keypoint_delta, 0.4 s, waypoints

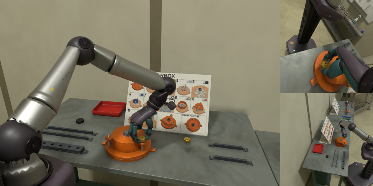R 0 501 771, 0 100 1, -94 0 -35, 25, tips 15 25 124, 24 64 126, 6 65 126, -10 40 66, -21 39 59. Base. Camera 586, -1 36 93, 100 1 0

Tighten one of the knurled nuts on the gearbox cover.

R500501500482499471519499527t502523493i498490496m500490495r500501498l500500498 B500500500
